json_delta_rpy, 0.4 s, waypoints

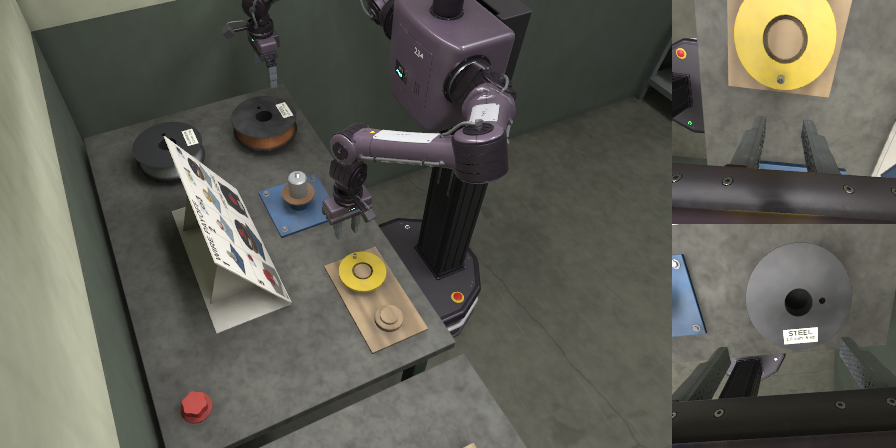R 422 -292 251, 0 0 -100, -1 -100 0, 110. L 413 215 108, 0 -1 -100, 100 3 0, 35. Base. Camera 808 978 1173, -28 -57 -77, -90 43 1

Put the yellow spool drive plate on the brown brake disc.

{"right": {"position": {"x": -0.3, "y": 0.8, "z": 0.4}, "rotation": {"roll": -0.1, "pitch": -0.1, "yaw": 0.5}}, "left": {"position": {"x": -7.0, "y": 36.4, "z": -20.8}, "rotation": {"roll": 0.3, "pitch": -0.1, "yaw": -3.0}}, "base": {"forward": -0.3, "left": 0.5, "turn_left": 0.0}}
